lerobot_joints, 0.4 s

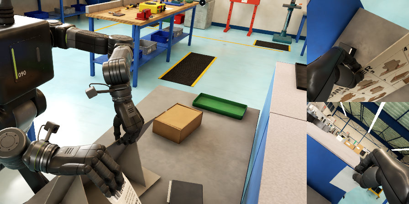R joints 55 73 -56 103 21 -18 61, 595 -363 348, 71 14 -70, 68 13 72, 0, tips 15 41 123, 20 51 126, 5 50 125, -12 44 120, -28 49 110. L joints 89 -1 -85 70 73 -82 49, 488 -110 258, -29 12 -95, -88 35 32, 0, tips 15 -36 124, 21 -48 125, 5 -49 124, -12 -48 122, -27 -48 109. Torso joints 377. Base. Camera 783 -768 776, -26 85 -46, 94 33 8
{"right_j1.pos": 54.7, "right_j2.pos": 73.1, "right_j3.pos": -55.9, "right_j4.pos": 102.7, "right_j5.pos": 20.5, "right_j6.pos": -18.0, "right_j7.pos": 60.6, "right_grip.pos": 0, "right_thumb_x.pos": 14.7, "right_thumb_y.pos": 41.0, "right_thumb_z.pos": 123.4, "right_index_x.pos": 20.2, "right_index_y.pos": 50.5, "right_index_z.pos": 125.6, "right_middle_x.pos": 4.7, "right_middle_y.pos": 50.5, "right_middle_z.pos": 125.1, "right_ring_x.pos": -11.5, "right_ring_y.pos": 44.0, "right_ring_z.pos": 120.2, "right_little_x.pos": -27.8, "right_little_y.pos": 48.5, "right_little_z.pos": 109.6, "left_j1.pos": 89.4, "left_j2.pos": -0.9, "left_j3.pos": -85.2, "left_j4.pos": 70.0, "left_j5.pos": 73.4, "left_j6.pos": -82.2, "left_j7.pos": 49.4, "left_grip.pos": 0, "left_thumb_x.pos": 15.2, "left_thumb_y.pos": -36.1, "left_thumb_z.pos": 123.7, "left_index_x.pos": 21.4, "left_index_y.pos": -48.2, "left_index_z.pos": 124.9, "left_middle_x.pos": 5.0, "left_middle_y.pos": -48.8, "left_middle_z.pos": 123.8, "left_ring_x.pos": -12.2, "left_ring_y.pos": -48.0, "left_ring_z.pos": 122.0, "left_little_x.pos": -26.7, "left_little_y.pos": -48.5, "left_little_z.pos": 108.9, "t1.pos": 377.0, "forward.pos": 0.0, "left.pos": 0.0, "turn_left.pos": 0.0}

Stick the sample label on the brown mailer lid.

{"right_j1.pos": 54.7, "right_j2.pos": 73.0, "right_j3.pos": -55.8, "right_j4.pos": 102.8, "right_j5.pos": 20.5, "right_j6.pos": -18.2, "right_j7.pos": 60.6, "right_grip.pos": 0, "right_thumb_x.pos": 17.6, "right_thumb_y.pos": 66.2, "right_thumb_z.pos": 111.4, "right_index_x.pos": 19.3, "right_index_y.pos": 32.6, "right_index_z.pos": 117.4, "right_middle_x.pos": 5.0, "right_middle_y.pos": 41.1, "right_middle_z.pos": 119.9, "right_ring_x.pos": -11.8, "right_ring_y.pos": 43.4, "right_ring_z.pos": 119.6, "right_little_x.pos": -27.8, "right_little_y.pos": 49.1, "right_little_z.pos": 109.6, "left_j1.pos": 89.0, "left_j2.pos": -4.3, "left_j3.pos": -85.0, "left_j4.pos": 64.7, "left_j5.pos": 72.9, "left_j6.pos": -80.8, "left_j7.pos": 47.0, "left_grip.pos": 0, "left_thumb_x.pos": 15.5, "left_thumb_y.pos": -61.0, "left_thumb_z.pos": 113.2, "left_index_x.pos": 18.1, "left_index_y.pos": -27.2, "left_index_z.pos": 113.3, "left_middle_x.pos": 5.0, "left_middle_y.pos": -44.6, "left_middle_z.pos": 121.5, "left_ring_x.pos": -12.3, "left_ring_y.pos": -45.3, "left_ring_z.pos": 121.1, "left_little_x.pos": -26.0, "left_little_y.pos": -47.0, "left_little_z.pos": 108.2, "t1.pos": 377.1, "forward.pos": 0.0, "left.pos": 0.0, "turn_left.pos": 0.0}
